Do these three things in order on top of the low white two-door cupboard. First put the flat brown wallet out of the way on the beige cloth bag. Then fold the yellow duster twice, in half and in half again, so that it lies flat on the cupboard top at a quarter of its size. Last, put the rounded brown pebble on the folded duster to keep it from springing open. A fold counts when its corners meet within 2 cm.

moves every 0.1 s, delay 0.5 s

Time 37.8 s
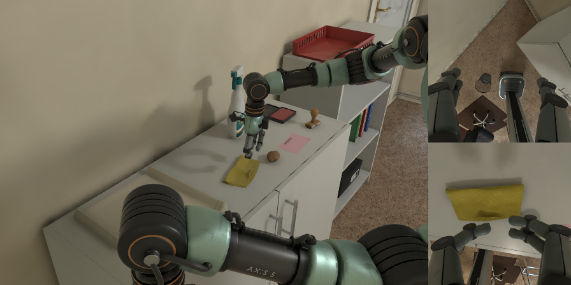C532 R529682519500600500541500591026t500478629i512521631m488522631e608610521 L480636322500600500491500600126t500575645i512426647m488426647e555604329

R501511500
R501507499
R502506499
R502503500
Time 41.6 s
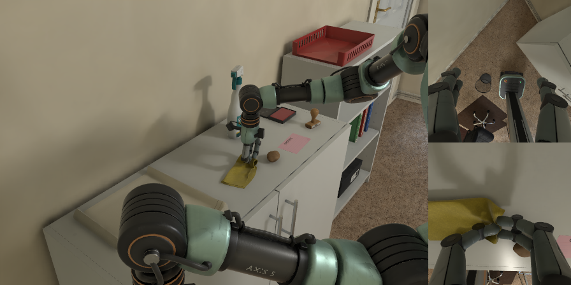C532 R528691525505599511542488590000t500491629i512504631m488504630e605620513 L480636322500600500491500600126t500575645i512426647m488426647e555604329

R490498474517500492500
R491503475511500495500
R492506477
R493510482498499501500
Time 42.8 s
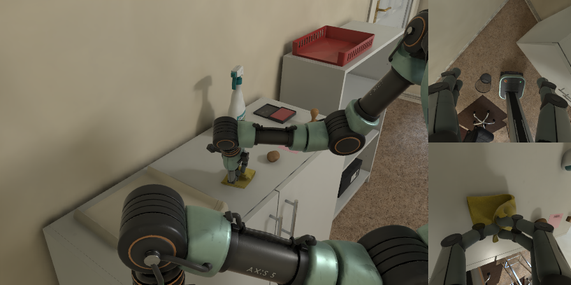C532 R518689502520588543537452580000t500491629i512504631m488503630e586638476 L480636322500600500491500600126t500575645i512426647m488426647e555604329

hold
hold
R501499501
R500500501
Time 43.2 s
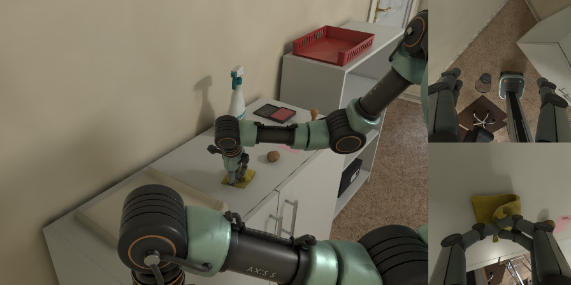C532 R517690501519590540538456582000t500491629i512504631m488503630e587638477 L480636322500600500491500600126t500575645i512426647m488426647e555604329

hold
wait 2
R499499495
R496499491500501500500
R495498489
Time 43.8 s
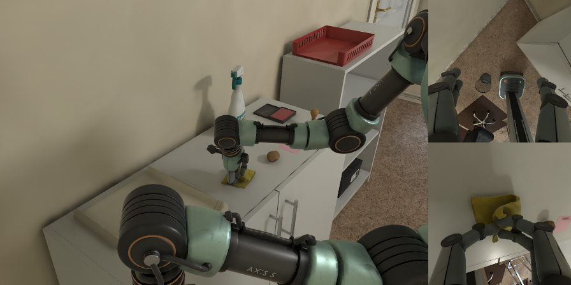C532 R517691501519590540538456582000t500491629i512504631m488503630e586638478 L480636322500600500491500600126t500575645i512426647m488426647e555604329

R496498490
R498499494
hold
R501499500
hold
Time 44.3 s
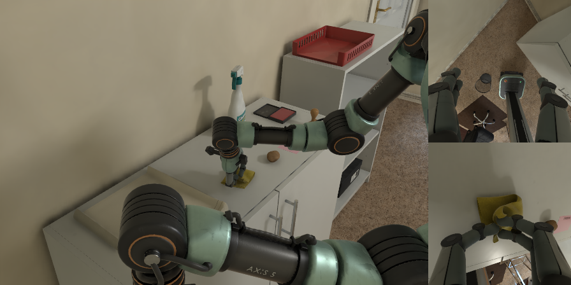C532 R516691499519590539538456581000t500491629i512504631m488503630e585638476 L480636322500600500491500600126t500575645i512426647m488426647e555604329

Ri500497498
R501499499t500499500i500502499m500502500
R500499498t500492500i500510499m500511500
Rt500487502i500514500m500514500
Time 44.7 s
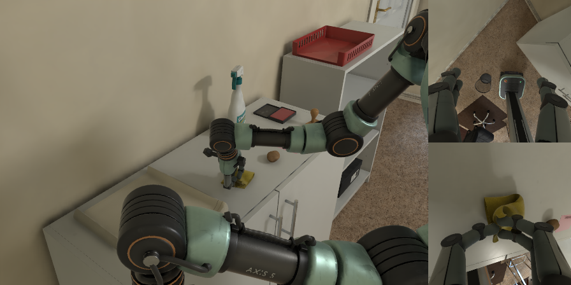C532 R515691497519590539538456581000t500491629i512504631m488503630e584638474 L480636322500600500491500600126t500575645i512426647m488426647e555604329

R500500499499501501500i500514501m500515501
R500502502494501503500t500494501
R499504505488500506500i500505500m500505500
R498505505485500508500t500499499
R497505503483500508500
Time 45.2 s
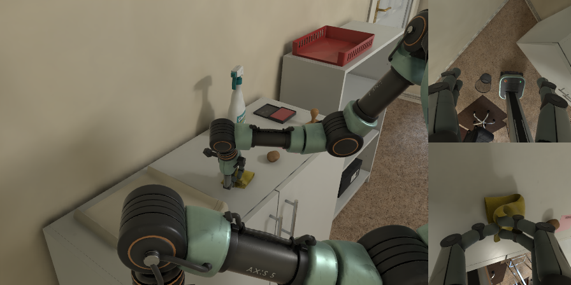C532 R514691497519590539538456581005t500487629i512509630m488509630e583638473 L480636322500600500491500600126t500575645i512426647m488426647e555604329

R498504499482500508500
R498503496482500509500
R497501491484500508500
R495498487486500507500
